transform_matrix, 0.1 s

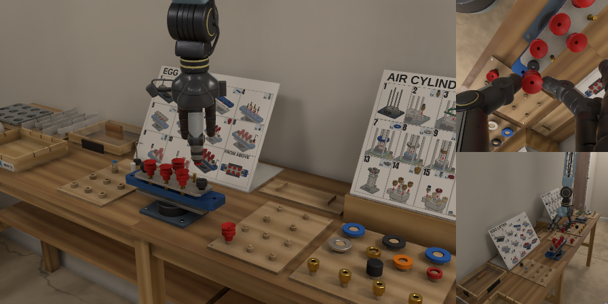R 593 -88 971, 4 2 -100, 83 56 4, 25, tips 0 -25 175, 30 98 175, 0 23 177, -30 105 172. Base. Camera -279 -722 1381, 79 50 -36, 53 -85 -1
matrix: -0.563 0.825 0.036 0.593 0.826 0.563 0.023 -0.088 -0.001 0.043 -0.999 0.971; gripper: 0.025; thumb: 0.000 -0.025 0.175; index: 0.030 0.098 0.175; middle: 0.000 0.023 0.177; ring: -0.030 0.105 0.172
base: 0.000 0.000 0.000

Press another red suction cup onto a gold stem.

matrix: -0.616 0.787 0.034 0.605 0.787 0.616 0.025 -0.044 -0.001 0.043 -0.999 0.970; gripper: 0.010; thumb: 0.000 -0.015 0.172; index: 0.030 0.099 0.175; middle: 0.000 0.007 0.172; ring: -0.030 0.109 0.170
